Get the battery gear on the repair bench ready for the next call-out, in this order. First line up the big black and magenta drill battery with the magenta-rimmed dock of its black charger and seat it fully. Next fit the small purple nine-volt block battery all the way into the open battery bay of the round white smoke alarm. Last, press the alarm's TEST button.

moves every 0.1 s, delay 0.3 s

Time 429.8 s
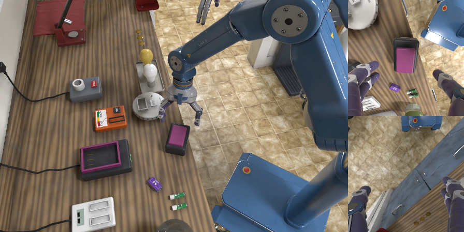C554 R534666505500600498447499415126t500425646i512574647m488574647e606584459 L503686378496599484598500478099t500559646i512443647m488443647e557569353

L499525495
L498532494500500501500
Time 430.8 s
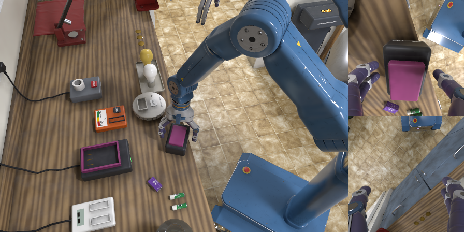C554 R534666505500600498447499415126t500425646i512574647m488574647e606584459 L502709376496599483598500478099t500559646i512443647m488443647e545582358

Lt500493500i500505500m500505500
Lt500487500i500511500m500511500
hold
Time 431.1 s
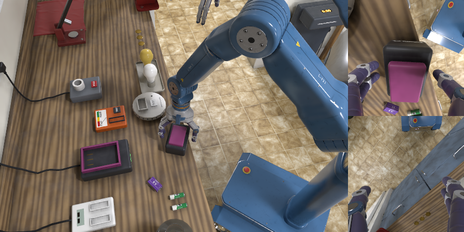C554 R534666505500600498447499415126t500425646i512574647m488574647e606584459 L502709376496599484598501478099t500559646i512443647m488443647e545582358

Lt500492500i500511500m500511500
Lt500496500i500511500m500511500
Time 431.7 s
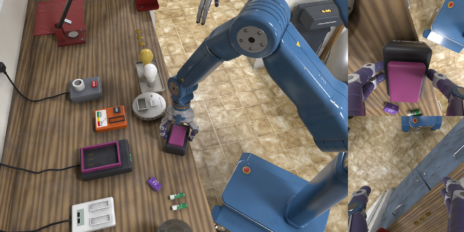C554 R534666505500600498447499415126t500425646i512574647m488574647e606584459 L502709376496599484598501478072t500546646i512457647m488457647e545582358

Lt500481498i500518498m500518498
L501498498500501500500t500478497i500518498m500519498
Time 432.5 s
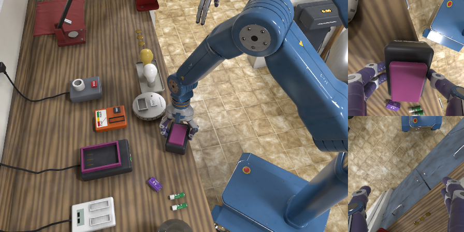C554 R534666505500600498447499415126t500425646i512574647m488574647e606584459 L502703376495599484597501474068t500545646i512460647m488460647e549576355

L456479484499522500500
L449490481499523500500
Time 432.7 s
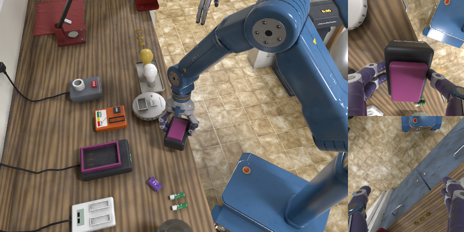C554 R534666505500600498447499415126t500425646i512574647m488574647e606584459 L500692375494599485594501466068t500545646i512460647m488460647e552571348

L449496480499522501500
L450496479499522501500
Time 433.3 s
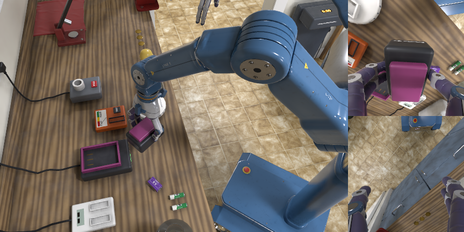C554 R534666505500600498447499415126t500425646i512574647m488574647e606584459 L469684365488599489566500425068t500545646i512460647m488460647e538582334

L452502479500521502500
L462509481499519501500
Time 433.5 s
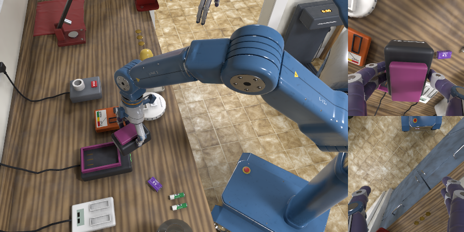C554 R534666505500600499447499415126t500425646i512574647m488574647e606584459 L458684361487599492552500415068t500545646i512460647m488460647e534588333

L481516487499513500500
L497518494499506501500
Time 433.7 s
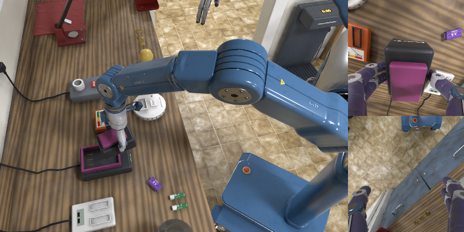C554 R534666505500600499447499415126t500425646i512574647m488574647e606584459 L446684357486599494537500407068t500545646i512460647m488460647e529596334

L504510497
L506501497
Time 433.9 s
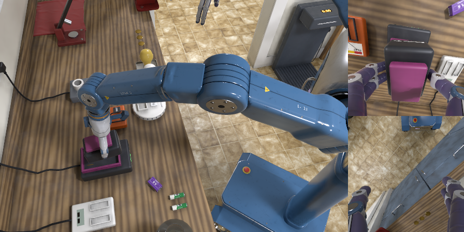C554 R534666505500600499447499415126t500425646i512574647m488574647e606584459 L438688353486599496525499403068t500545646i512460647m488460647e525604335

hold
hold
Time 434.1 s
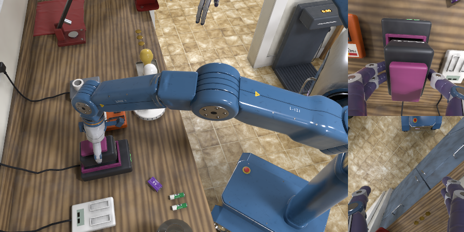C554 R534666505500600499447499415126t500425646i512574647m488574647e606584459 L437692353486599496521499402068t500545646i512460647m488460647e524606336

hold
hold
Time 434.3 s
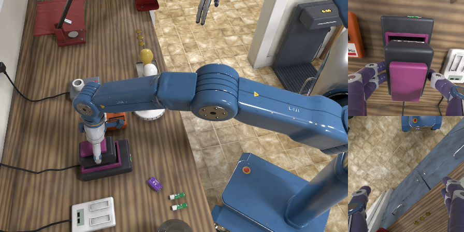C554 R534666505500600498447499415126t500425646i512574647m488574647e606584459 L436692353484599496521500402068t500545646i512460647m488460647e524606336

L511504498500499500500
L511508499500499501500
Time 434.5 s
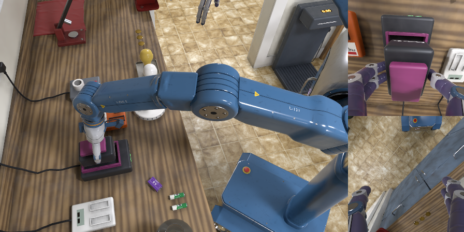C554 R534666505500600498447499415126t500425646i512574647m488574647e606584459 L436691353484599496521500402068t500545646i512460647m488460647e524606336

L511510498499499501500
L510511497
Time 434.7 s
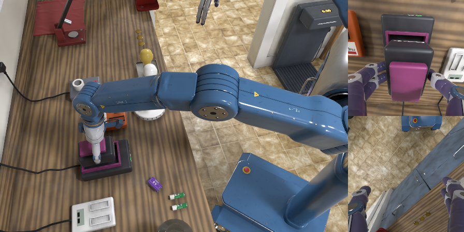C554 R534666505500600498447499415126t500425646i512574647m488574647e606584459 L436692353484599496522500402068t500545646i512460647m488460647e524606336

L509510496
L508508496
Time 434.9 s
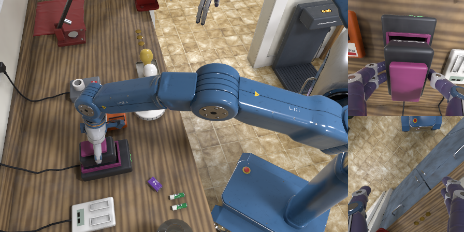C554 R534666505500600498447499415126t500425646i512574647m488574647e606584459 L436694354482598497522501402068t500545646i512460647m488460647e524606336

L508504496
hold
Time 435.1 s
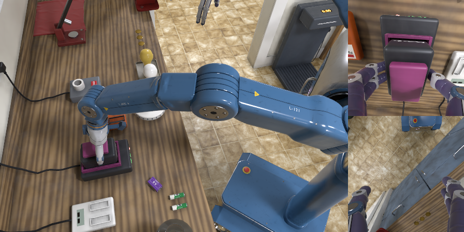C554 R534666505500600498447499415126t500425646i512574647m488574647e606584459 L437697354482598496522500403068t500545646i512460647m488460647e524607336

hold
hold
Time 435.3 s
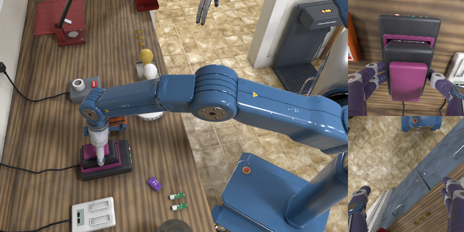C554 R534666505500600498447499415126t500425646i512574647m488574647e606584459 L437699354482598496522500403068t500545646i512460647m488460647e524608336

L508500496t500487499i500510499m500510499
L509500497t500499500i500500501m500500501
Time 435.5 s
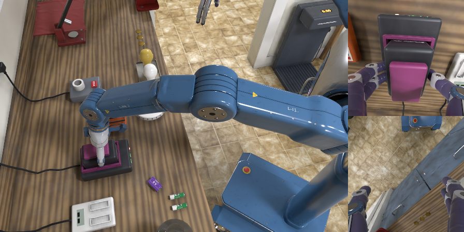C554 R534666505500600498447499415126t500425646i512574647m488574647e606584459 L437699354482598496522500402068t500545646i512460647m488460647e524608336

L509499497t500502500i500498500m500498500
Lt500504500i500496500m500496500
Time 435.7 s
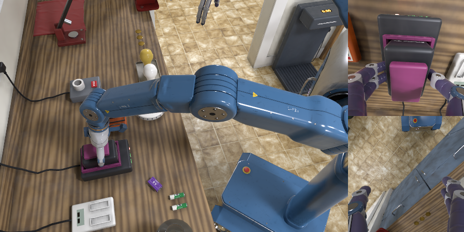C554 R534666505500600498447499415126t500425646i512574647m488574647e606584459 L437699354482598496522500402068t500545646i512460647m488460647e524608336

Lt500510500i500488499m500488499
Lt500514499i500484499m500484499
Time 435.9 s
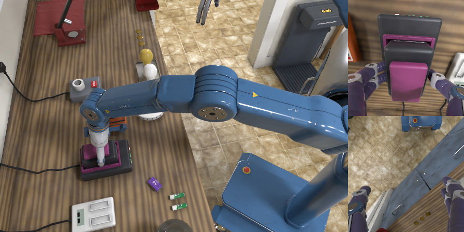C554 R534666505500600498447499415126t500425646i512574647m488574647e606584459 L437698354482598496522500402071t500546646i512459647m488459647e524607336

Lt500509500i500487500m500488500
Lt500503500i500494500
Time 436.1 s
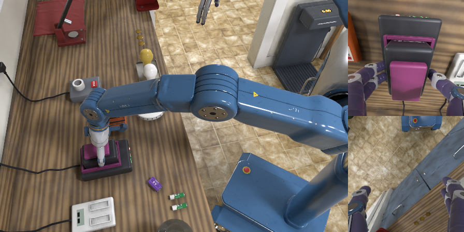C554 R534666505500600498447499415126t500425646i512574647m488574647e606584459 L437698354482598496522500402075t500549646i512457647m488457647e524607336

hold
hold
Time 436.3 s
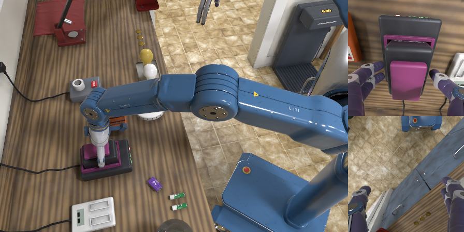C554 R534666505500600498447499415126t500425646i512574647m488574647e606584459 L437698354482598496522500402094t500557645i512446647m488446647e524607337

L509491496500500499500
L510479497500502499500
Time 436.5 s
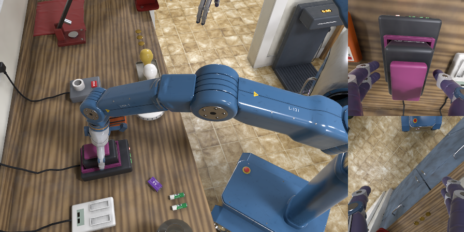C554 R534666505500600498447499415126t500425646i512574647m488574647e606584459 L437698354482598496522500402099t500559646i512443647m488443647e524607337

L512466496500504499500
L519461493499507498500
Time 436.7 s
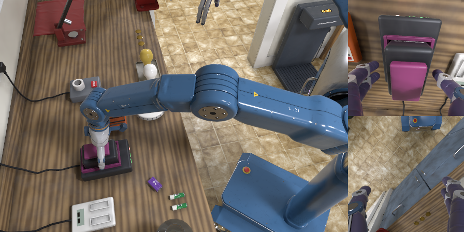C554 R534666505500600498447499415126t500425646i512574647m488574647e606584459 L437698354482598496522500402098t500558646i512443647m488443647e524606336

L531470486499515496500
L542483478500522495500
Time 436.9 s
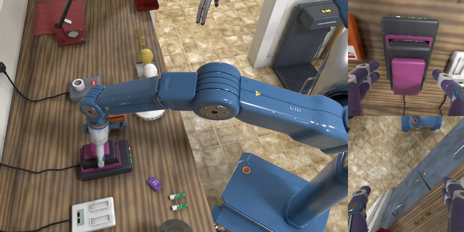C554 R534666505500600498447499415126t500425646i512574647m488574647e606584459 L438692355482598497519501402098t500558646i512443647m488443647e526602334

L545494473500525495500
L545501470499526494500
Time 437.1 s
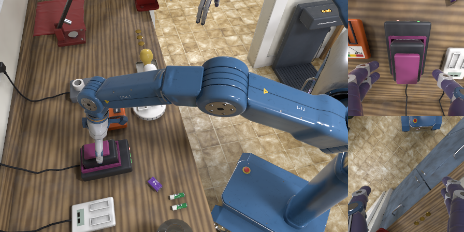C554 R534666505500600498447499415126t500425646i512574647m488574647e606584459 L442683354483599498512500401098t500558646i512443647m488443647e529594329

L547506470497526494500
L547507471497526494500
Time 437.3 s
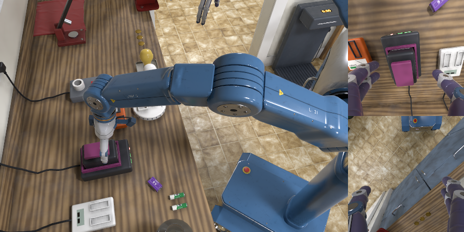C554 R534666505500600498447499415126t500425646i512574647m488574647e606584459 L451681350486599502493501400098t500558646i512443647m488443647e534588319

L547507471497526494500
L545509472497525494500
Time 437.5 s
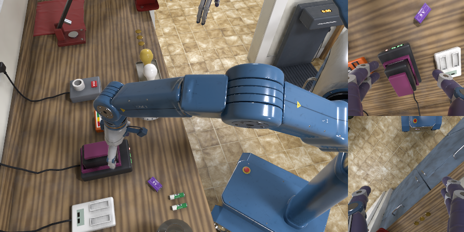C554 R534666504500600498447499415126t500425646i512574647m488574647e606584459 L460682344490599504473501404098t500558646i512443647m488443647e538587309

L539517476497521495500
L530524481497515496500
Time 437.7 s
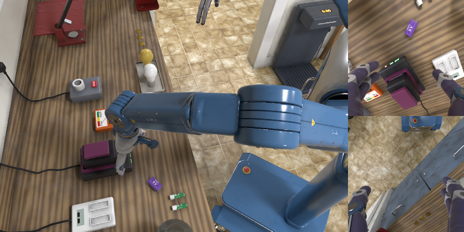C554 R534666505500600498447499415126t500425646i512574647m488574647e606584459 L469683339494600504454501411098t500558646i512443647m488443647e541588298

L519526486497509497500
L510522491498504498500
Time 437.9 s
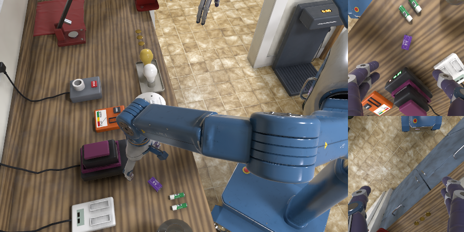C554 R535666505500600498447499415126t500425646i512574647m488574647e606584459 L477686335497600503438501421098t500558646i512443647m488443647e544593288

L507511494
hold
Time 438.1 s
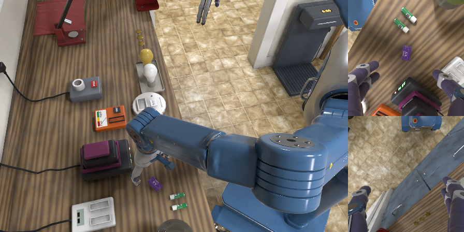C554 R535666504500600498447499415126t500425646i512574647m488574647e606584459 L482692332499600501431501428098t500558646i512443647m488443647e543597286

hold
L506498494
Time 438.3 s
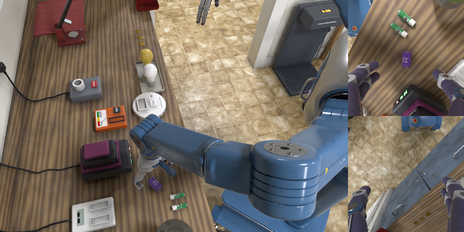C554 R534666505500600498447499415126t500425646i512574647m488574647e606584459 L482696332500600500429500429098t500558646i512443647m488443647e542597286

L505500494t500494500i500506500m500505500
L504506495t500488500i500512500m500511500
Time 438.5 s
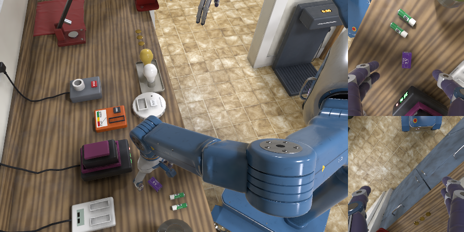C554 R534666505500600498447499415126t500425646i512574647m488574647e606584459 L482697332500600500429500429098t500558646i512443647m488443647e542597286

L504513495i500512500m500511500
L504520495t500492500i500512500m500511500
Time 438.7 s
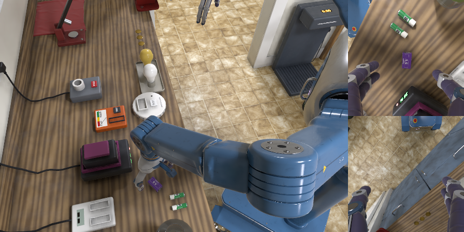C554 R535666504500600498447499415126t500425646i512574647m488574647e606584459 L482697332500600500429500429098t500558646i512443647m488443647e542597287

L504523494t500496500i500512500m500512500
L504521494500500500500t500496500i500512500m500512500
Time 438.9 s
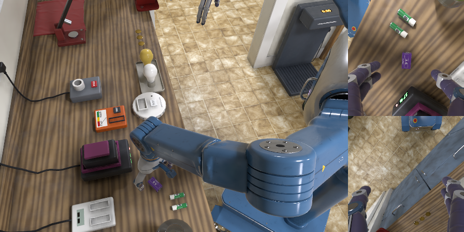C554 R534666505500600498447499415126t500425646i512574647m488574647e606584459 L482699332500600500429500429084t500551646i512450647m488449647e541598288

L505519495t500495500i500512500m500512500
L506514495t500493500i500505500m500505500
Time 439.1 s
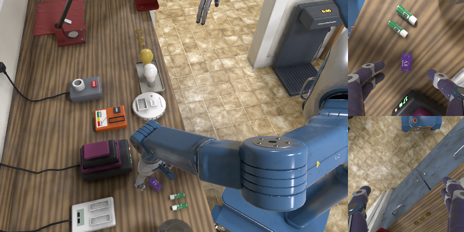C554 R534666505500600498447499415126t500425646i512574647m488574647e606584459 L482704332501600500429500429073t500546646i512457647m488455647e538599290

L506511495t500489500i500504500m500505500
L505505495t500499500i500501500m500501500
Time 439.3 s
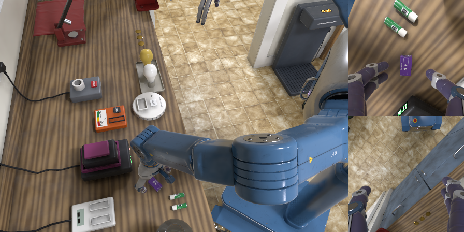C554 R534666505500600498447499415126t500425646i512574647m488574647e606584459 L481709332501600500429501429064t500544646i512464647m488463647e537600293

Lt500494499i500507499m500508499
Lt500495500i500502500m500502500
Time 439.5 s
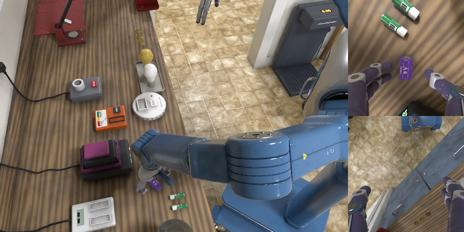C554 R534666505500600498447499415126t500425646i512574647m488574647e606584459 L482713332501600500429501429056t500540646i512468647m488466647e535601294

Lt500491499i500505499m500506499
Lt500495500i500505500m500505500
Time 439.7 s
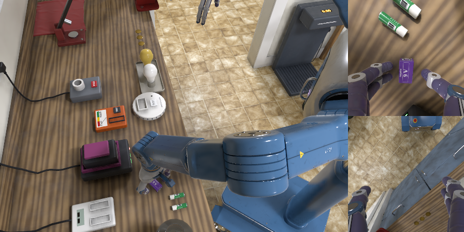C554 R534666505500600498447499415126t500425646i512574647m488574647e606584459 L481714332501600500429501429052t500537646i512469647m488468647e535601294

Lt500488500i500512500m500512500
Lt500489500i500511500m500511500
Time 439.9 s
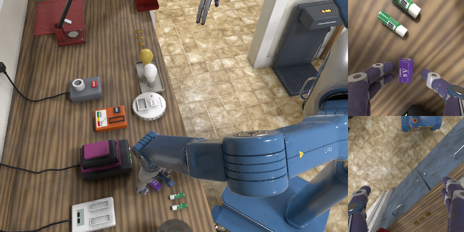C554 R534666505500600498447499415126t500425646i512574647m488574647e606584459 L481714332500600500429501429045t500533645i512472646m488471647e535601294

Lt500488500i500510500m500510500
Lt500495500i500505500m500505500
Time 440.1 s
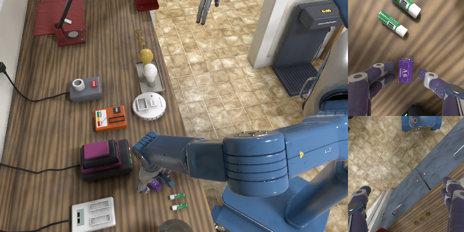C554 R534666505500600498447499415126t500425646i512574647m488574647e606584459 L481714332500600500429501429038t500530645i512475646m488474646e535601294

Lt500496499i500503499m500503499
Lt500491496i500506497m500507497
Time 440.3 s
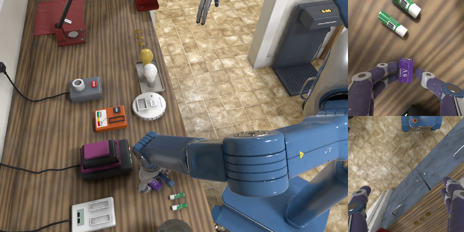C554 R534666505500600498447499415126t500425646i512574647m488574647e606584459 L481714332500600500429501429024t500522646i512481647m488481647e535601294

Lt500487494i500510496m500510496
L505496495
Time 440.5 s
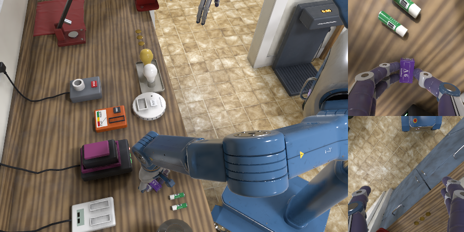C554 R534666505500600498447499415126t500425646i512574647m488574647e606584459 L481714332500600500429500429023t500522646i512482647m488482647e535601294

L506486495500501500500t500487495i500511496m500511496
L506474495500502500500i500511497
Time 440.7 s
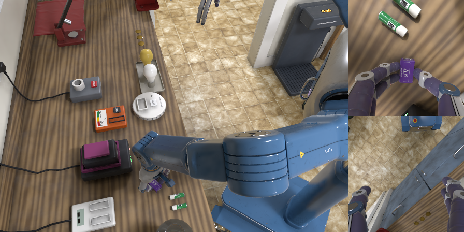C554 R534666505500600498447499415126t500425646i512574647m488574647e606584459 L481714332500600500429501429022t500521646i512482646m488482647e535601294

L505461500499504499500
L504455507499506499500
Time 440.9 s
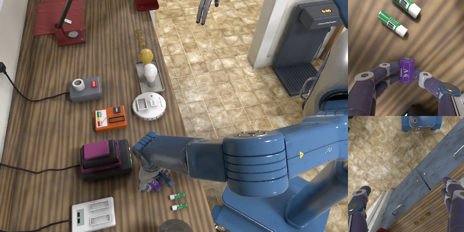C554 R534666505500600498447499415126t500425646i512574647m488574647e606584459 L481713332500600500429501430021t500520645i512482646m488482647e536601293

L500465522500508499500
L497481534500508499500
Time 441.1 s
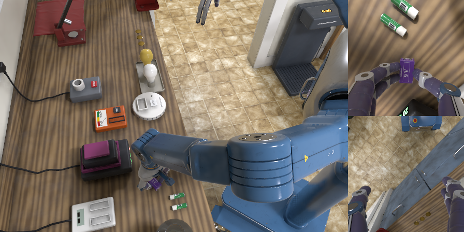C554 R534666505500600498447499415126t500425646i512574647m488574647e606584459 L481707332500600501427500431021t500520645i512483646m488482646e539598291

L495491542499508500500
L493496545500508500500
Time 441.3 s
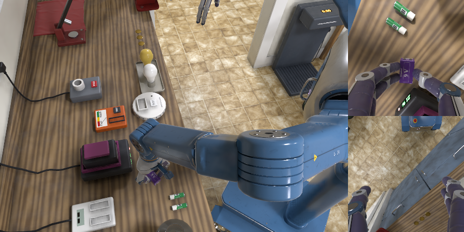C554 R534666504500600499447499415126t500425646i512574647m488574647e606584459 L481697336500600500424500435021t500520645i512483647m488482646e539592296

L493498547501509500500
L493498547501509501500
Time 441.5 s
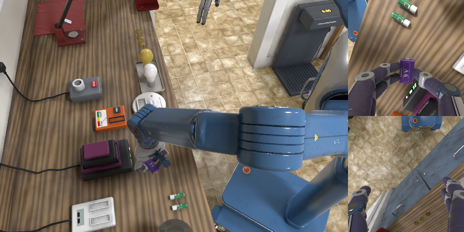C554 R535666504500600499447499415126t500425646i512574647m488574647e606584459 L479694345501600500420500440021t500520645i512483647m488482646e538586310

L493499548501508501500
L493499547501508500500
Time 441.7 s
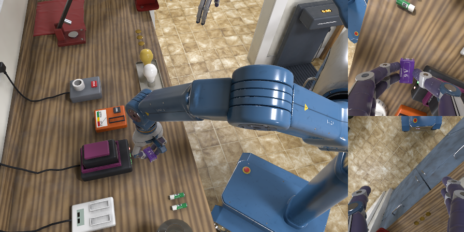C554 R534666505500600498447499415126t500425646i512574647m488574647e606584459 L477694355501600499416500446021t500520645i512483647m488482646e536584324

L492498547501508500500
L492498549501509500500
